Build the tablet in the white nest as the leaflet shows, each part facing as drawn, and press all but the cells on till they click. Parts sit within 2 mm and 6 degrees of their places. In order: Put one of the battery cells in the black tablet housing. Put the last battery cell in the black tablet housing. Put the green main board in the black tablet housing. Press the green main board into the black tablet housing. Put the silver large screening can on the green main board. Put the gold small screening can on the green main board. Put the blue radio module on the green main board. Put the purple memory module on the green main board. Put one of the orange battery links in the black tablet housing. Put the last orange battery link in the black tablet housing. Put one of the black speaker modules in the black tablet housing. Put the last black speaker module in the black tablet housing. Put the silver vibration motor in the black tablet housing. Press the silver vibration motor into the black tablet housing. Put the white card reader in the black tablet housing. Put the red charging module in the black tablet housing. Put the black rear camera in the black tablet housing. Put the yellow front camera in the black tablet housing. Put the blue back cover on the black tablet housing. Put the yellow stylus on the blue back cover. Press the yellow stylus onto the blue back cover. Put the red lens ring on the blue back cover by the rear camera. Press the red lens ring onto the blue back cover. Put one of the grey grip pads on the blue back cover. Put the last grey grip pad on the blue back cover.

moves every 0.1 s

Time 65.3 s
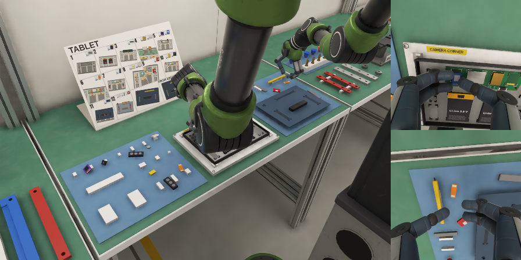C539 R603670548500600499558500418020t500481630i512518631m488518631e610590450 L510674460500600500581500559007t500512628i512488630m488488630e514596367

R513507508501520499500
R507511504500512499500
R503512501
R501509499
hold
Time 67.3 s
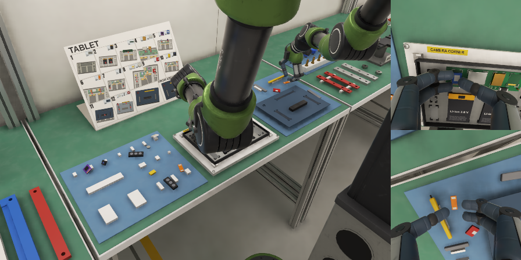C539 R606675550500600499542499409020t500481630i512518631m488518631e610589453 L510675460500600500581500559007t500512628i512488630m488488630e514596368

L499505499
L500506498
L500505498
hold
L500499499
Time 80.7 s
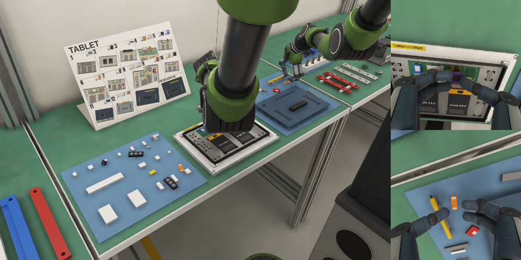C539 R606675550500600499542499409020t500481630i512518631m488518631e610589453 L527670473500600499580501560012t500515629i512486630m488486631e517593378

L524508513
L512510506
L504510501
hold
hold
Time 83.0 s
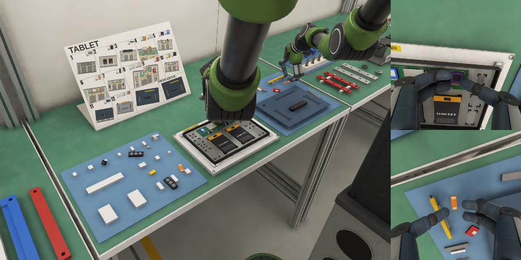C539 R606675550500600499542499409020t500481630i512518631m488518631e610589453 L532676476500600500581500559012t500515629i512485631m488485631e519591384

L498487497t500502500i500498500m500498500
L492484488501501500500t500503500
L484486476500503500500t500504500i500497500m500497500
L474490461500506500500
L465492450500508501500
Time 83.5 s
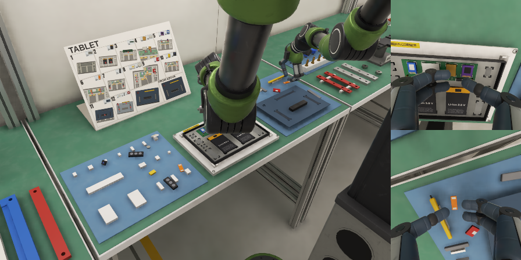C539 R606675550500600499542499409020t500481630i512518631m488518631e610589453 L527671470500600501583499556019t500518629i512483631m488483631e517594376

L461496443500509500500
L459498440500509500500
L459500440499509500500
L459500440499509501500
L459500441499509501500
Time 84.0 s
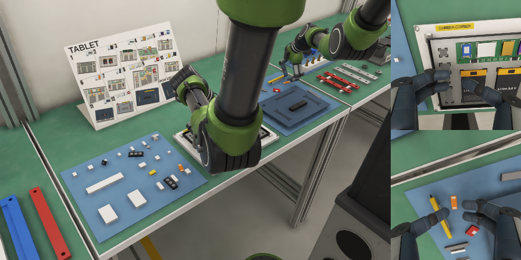C539 R606675550500600499542499409020t500481630i512518631m488518631e610589453 L510670445500600501589499545020t500519629i512482631m488482631e516599355

L460500441500509501500
L462501444500509500500
L465502449499508500500
L471505459499506501500
L478508469499505501500
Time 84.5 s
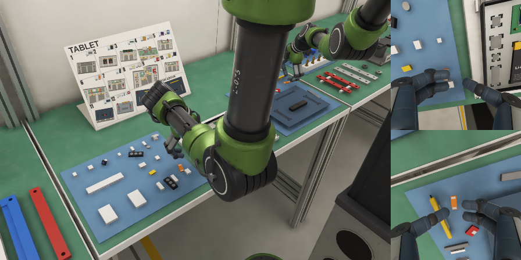C539 R606674550500600499542499409020t500481630i512518631m488518631e610589453 L494670423500600501594499534020t500519629i512482631m488482631e520599343

L487512481
L494513490
L498510496
hold
hold
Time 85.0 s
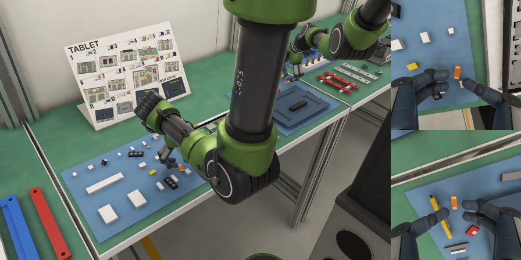C539 R606675550500600499542499409020t500481630i512518631m488518631e610589453 L491675418500600501595500531020t500519629i512482631m488482631e521599342

hold
hold
L500505499i500501500m500501500
L500511499t500498499i500502499m500502499
L500514500t500497501i500504500m500504500
L500514499t500499500i500501500m500501500
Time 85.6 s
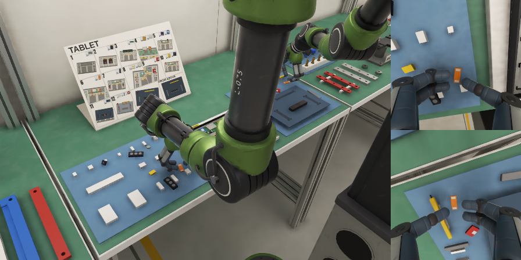C539 R606675550500600499542499409020t500481630i512518631m488518631e610589453 L491678419500600500595500531016t500517629i512484630m488484630e520599343

L500510499t500497499i500502499m500502499
L500507498500500500500t500495500i500505500m500505500
L500504499
hold
Lt500496501i500505500m500505500
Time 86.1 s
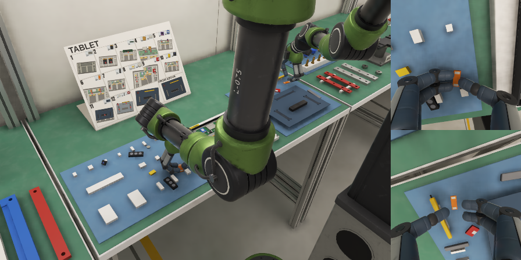C539 R606675550500600499542499409020t500481630i512518631m488518631e610589453 L491681419500600500595500531006t500512629i512489631m488489631e520599344

Lt500496501i500505500m500505500
Lt500498501i500505500m500505500
Lt500500499i500501499m500501499
Lt500498498i500502498m500502498
hold
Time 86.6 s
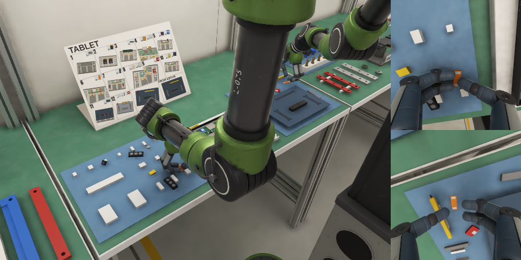C539 R606675550500600499542499409020t500481630i512518631m488518631e610589453 L491681419500600500595500531003t500511629i512491631m488491631e520599344

L500498499t500496498i500503498m500503498
L500494499
L504485504500499500500
L511473514500496500500
L521470528500493500500
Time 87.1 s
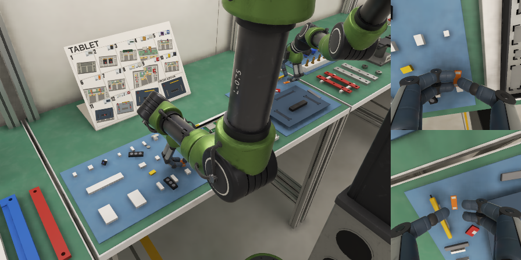C539 R606675550500600499542499409020t500481630i512518631m488518631e610589453 L493675422500600500594500534003t500511629i512491631m488491631e520599343

L530476541500489500500
L537485550500487499500
L541493555500486499500
L540497554501487499500
L538500550501487499500
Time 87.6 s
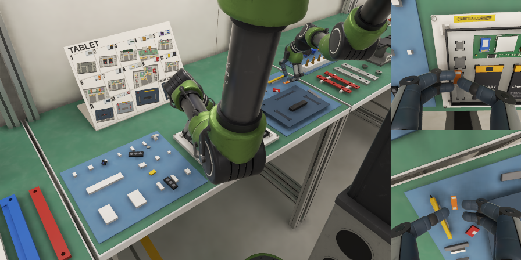C539 R606675550500600499542499409020t500481630i512518631m488518631e610589453 L509670443500600499586501550003t500511629i512491631m488491631e517599351

L532502542501489499500
L526505533501491500500
L517507522501494500500
L509510511
L503509503
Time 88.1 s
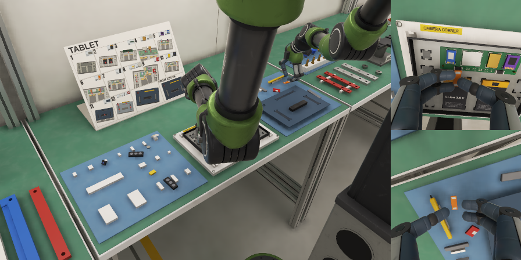C539 R606675550500600499542499409020t500481630i512518631m488518631e610589453 L517673455500600499581501559003t500511629i512491631m488491631e517598361

L500506500
hold
hold
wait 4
L499499498
hold
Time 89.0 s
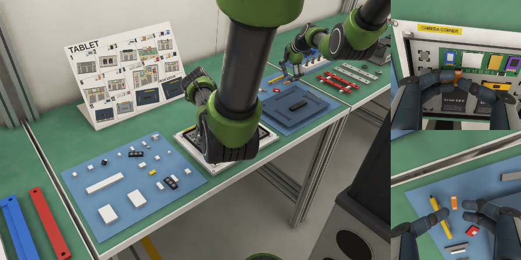C539 R606675550500600499542499409020t500481630i512518631m488518631e610589453 L517674455500600500581500559003t500511629i512491631m488491631e516598362

hold
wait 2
L500501499
L501502499
L501503499
L500505498
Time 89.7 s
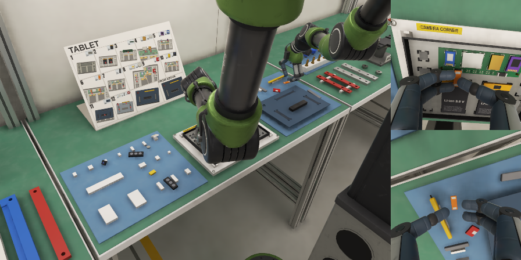C539 R606675550500600499542499409020t500481630i512518631m488518631e610589453 L517675455500600500581500559003t500511629i512491631m488491631e516598362

L500506498
L500506498
hold
L500499499
L499499498500500500500
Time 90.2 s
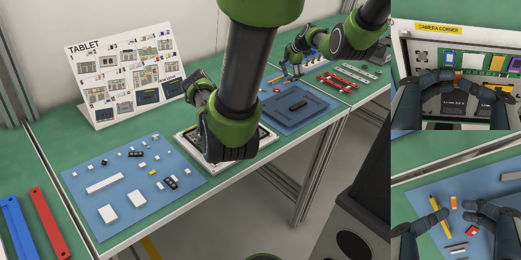C539 R606675550500600499542499409020t500481630i512518631m488518631e610589453 L518676455500600500581500559003t500510628i512490631m488490631e516598362

hold
hold
hold
hold
R500504498t500504500i500496500m500496500 L500499498t500497499i500502499m500502499
R500510499501500500500t500502499i500499500m500498500 L500497498t500499500i500501500m500501500
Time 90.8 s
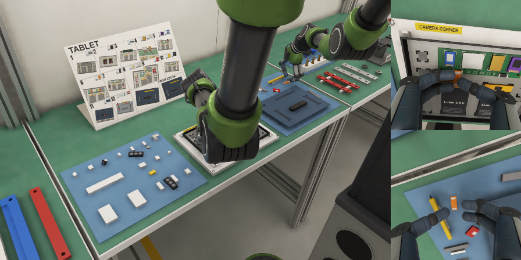C539 R606676550500600499542499409017t500482630i512517631m488517631e610589453 L517676455500600500581500559003t500511629i512491631m488491631e516598362

R500514499t500503500i500497500m500497500 L500493498t500501500i500499500m500499500
R500513499t500502499m500499499 L498488498500499500500t500502499i500497500m500497500
R500509498t500504498i500497499m500497499 L491486496500496500500
R499506499t500501500i500499500m500499500 L482487493500492500500t500503500i500496500m500496500
Rt500502499i500498499m500498499 L471490488500486500500t500510501i500490500m500490500
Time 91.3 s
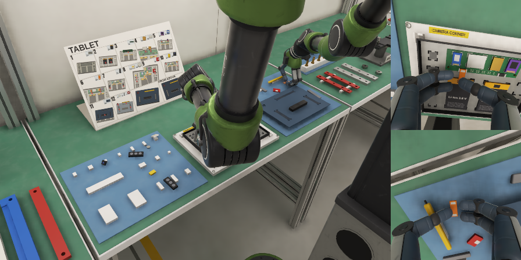C539 R606680550500600500542500409011t500486628i512514630m488514630e610588455 L514671454500600500577500564009t500513628i512487631m488487631e516598360

R500501499t500503501i500496500m500496500 L462493484500482500500
Rt500503501 L456496483500480500500
Rt500503502i500496501m500496501 L455498483500480500500
R500500498t500503501i500496500m500496500 L461499485500482500500
Rt500504501i500495500m500496500 L470499488500486501500
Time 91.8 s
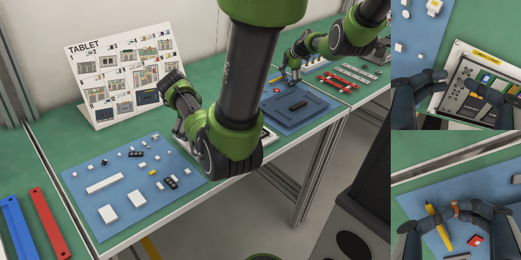C539 R606680550500600500542500409003t500490629i512510631m488510631e610587456 L496670447501600500556499583026t500522629i512479631m488479631e516599353

Rt500499500i500499500m500499500 L482500492500491501500
Rt500502498i500498498m500498498
Rt500503497i500497497
Ri500498498m500498498
Ri500497499m500497499
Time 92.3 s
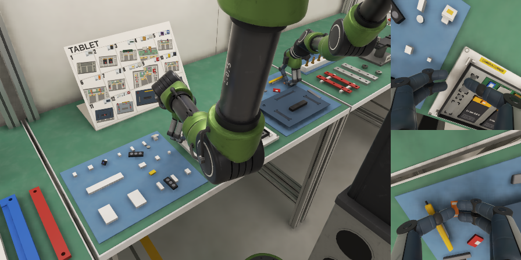C539 R606681550500600500542500409003t500490629i512510631m488510630e610588456 L493670446500600500551500586026t500522629i512479631m488479631e516599352

hold
R500498498 L500496499
R500493498 L500491499
R495484493500497500500 L497489498500499500500
R487471485500491500500 L493492496500497500500
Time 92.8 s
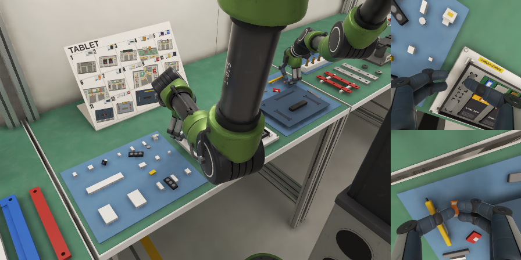C539 R605678549500600500543500410003t500490629i512510631m488510631e610588454 L493667446500600500551500586026t500522629i512479631m488479631e516599352

R475468471500483500500 L487496493500494500500
R464473457500475500500 L481500491500492500500
R456484448500469500500 L477501490500490500500
R453492444500466500500 L475502490500489500500
R452497444499466501500 L475502490500488500500
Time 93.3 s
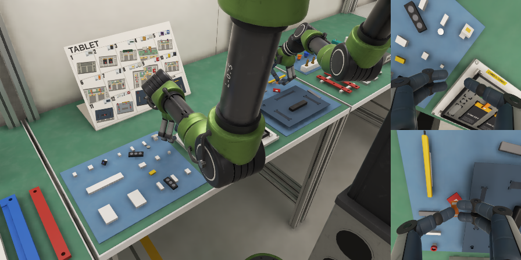C539 R589669530501600501575500433003t500490629i512510631m488510631e607596436 L484667443500600500539500592026t500522629i512479631m488479631e516599351

R452499444499466501500 L475502490500488500500
R452500444499465501500 L475502490500488500500
R452499444499465501500 L475502490500489500500
R452499443499465501500 L476501490500489500500
R452499443499465501500 L476501490500489500500
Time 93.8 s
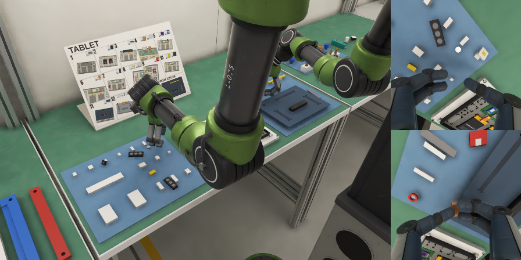C539 R569669507501600500598500478003t500490629i512510631m488510631e606599421 L473668439501600500523500597026t500522629i512479631m488479631e516599350

R452500443500465501500 L475501490500488501500
R452500444500466501500 L475501491500488501500
R452500444499466501500 L475501491500488501500
R452500444499465500500 L476501491500489500500
R454500446499466500500 L476502491500489500500
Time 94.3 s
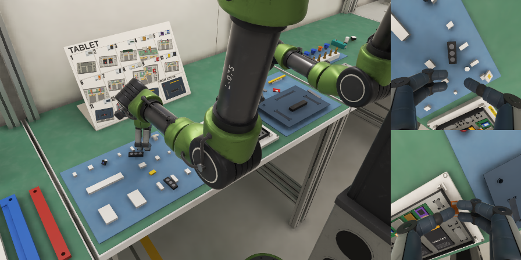C539 R548669484501600501596499528003t500490629i512510631m488510631e606599414 L463669435501600500506500600026t500522629i512479631m488479631e514599351

R457501449499469501500 L478502491500490500500
R463503456499473501500 L481504492500491501500
R470506465499479501500 L485505494500493501500
R480509476499485501500 L491508496
R489511487 L496509497500498500500
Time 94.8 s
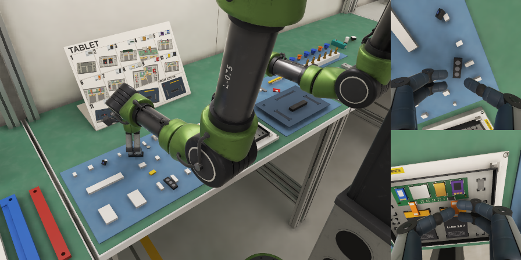C539 R535671468501600500581499558003t500490629i512510631m488510631e605599414 L456672433500600500495500600026t500522629i512479631m488479631e513599352

R496510495 L499508498
L500505499
hold
hold
R501500499
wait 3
R501500499 L501499500
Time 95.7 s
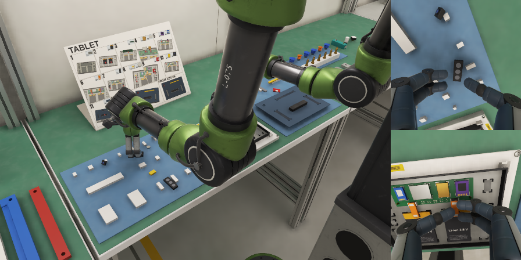C539 R534674468500600500581500559003t500490629i512510631m488510631e604599415 L455674433500600500495500600026t500522629i512479631m488479631e512599352

R502500500 L502499500
hold
hold
R501500499
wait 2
R500500499
R500501499501500500500
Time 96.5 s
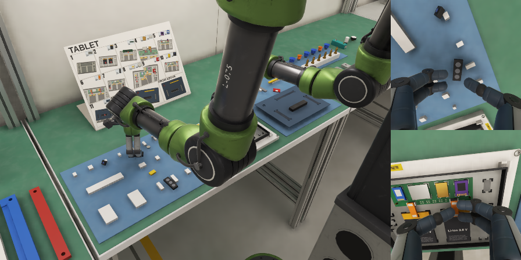C539 R534674468500600500581500559003t500490629i512510631m488510631e604599415 L456674433500600500495500600026t500522629i512479631m488479631e512599352

R499503499
R500505499
R500506499
R501506499t500503499i500496497m500497498
R501505499
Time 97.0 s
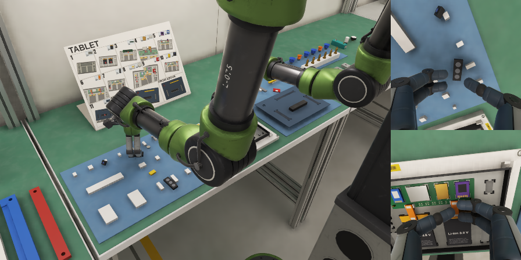C539 R534676468500600501581500559003t500490629i512510631m488510631e604599415 L456674433500600500495500600026t500522629i512479631m488479631e512599352

R501499499
hold
hold
hold
hold
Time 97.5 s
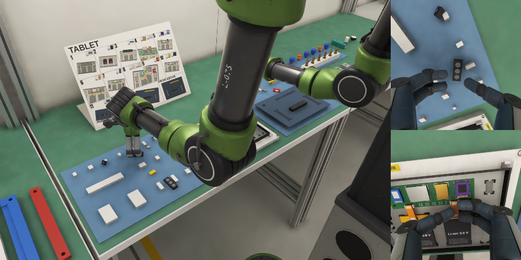C539 R534676468500600500581500559003t500490629i512510631m488510631e604599415 L456674433500600500495500600026t500522629i512479631m488479631e512599352

hold
R500498499t500502500i500497499m500498499 L501505499t500498500i500501500m500501500
R500497499t500501500i500499500m500499500 L501511500t500498499i500502499m500502499
R500492499t500499500i500501500m500501500 L501515500t500497500i500503500m500503500
R502487501t500497500i500502500m500502500 L501514499t500499500i500501500m500501500
R507482508t500497500 L500510499t500497499i500502499m500502499
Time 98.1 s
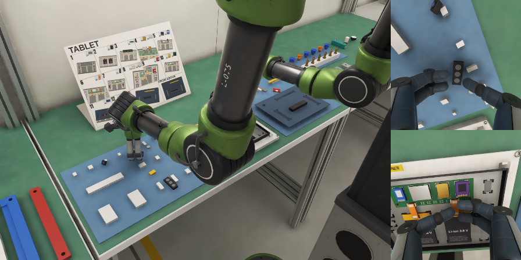C539 R534673468500600501581500559004t500489629i512511631m488511631e604599414 L456678433500600500495500600022t500520629i512481630m488481630e512599353

R515480518i500502500 L500506499t500496500i500505500m500505500
R523478532t500499500
R530478542t500499500 L501501500t500496501
R534479548 L501500500t500496501i500505500m500505500
R535481548 Lt500496501i500505500m500505500
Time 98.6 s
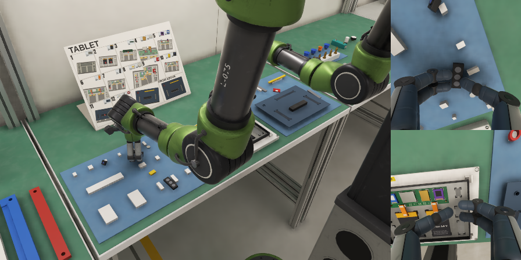C539 R543665481499600500581500559008t500487629i512512631m488512631e603599418 L456680433500600500495500600011t500514629i512486630m488486630e511599353

R530485541500500499500 Lt500496500i500505500m500505500
R524488531 Lt500495500i500500499m500500499
R515493518 Lt500494499i500500499m500500499
R507496509
Lt500499499i500502499m500502499
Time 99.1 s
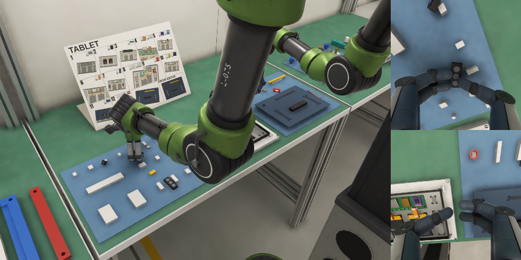C539 R553660494500600500581500559008t500487629i512512631m488512631e602598425 L456679433500600500495500600008t500511630i512485631m488485631e511599353

Lt500498498i500505498m500505498
hold
hold
R500499499 L501501499
hold
R500499499
hold
R500499499
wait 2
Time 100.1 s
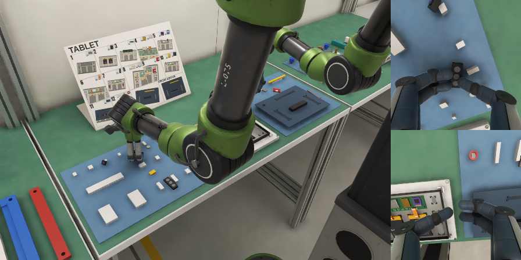C539 R553660494500600500581500559008t500487629i512512631m488512631e601598425 L456679433500600500495500600008t500512629i512486631m488486631e511599353

R501499501 L501497499
R502498502 L503491500500501500500
R504498504 L513481503500504500500
R506497506 L527473506500508500500
R507497507 L544475510500512500500
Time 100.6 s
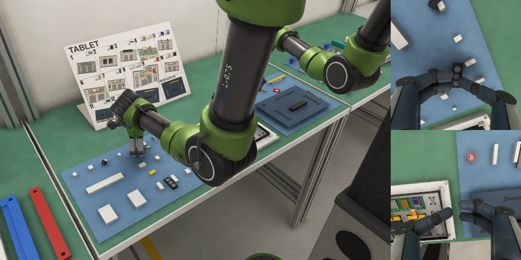C539 R553660495500600500581500559008t500487629i512512631m488512631e601598426 L459674434500600500499500600008t500512630i512487631m488487631e513599351

R507496507 L558482513500516500500
R507497507 L565491516500518500500
R506497507 L567496517500519500500
R506497507 L568499517500519499500
R506496507 L568500517500519499500
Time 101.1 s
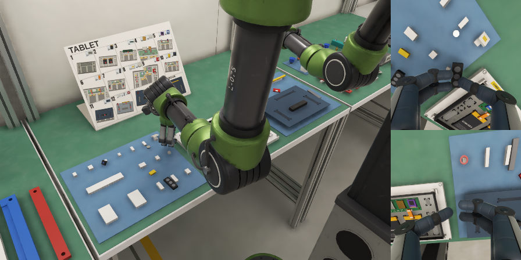C539 R556659499500600500581500559008t500487629i512512631m488512631e601597428 L485670441499600500524501597008t500512630i512487631m488487631e518599347

R506496507 L568500517500519499500
R506496507 L568500517500519499500
R506497507 L569499517500519499500
R506497507 L569499517501519499500
R506497507 L569499517501519499500
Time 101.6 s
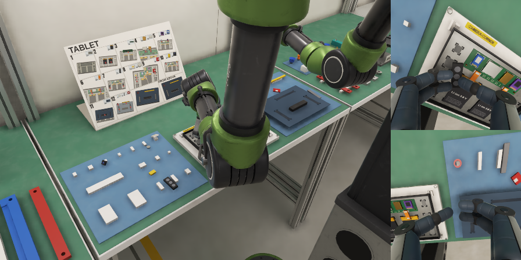C539 R559657502500600500581500559008t500487629i512512631m488512631e601597431 L515670448499600499550501587008t500512630i512487631m488487631e519599349

R506497507 L568500517500519499500
R506496506 L568500518500519499500
R506496506 L567500517500519499500
R506496507 L564500516500518499500
R506497507 L558501515500516499500
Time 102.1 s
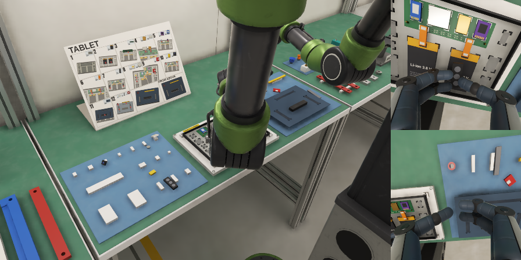C539 R561656505500600500581500559008t500487629i512512631m488512631e601596433 L543670456499600500572501570008t500512630i512487631m488487631e521598359

R505497506 L548503512500513499500
R505497505 L536506508501509499500
R503497504 L521509504501506499500
R502497503 L509511501
R501498501
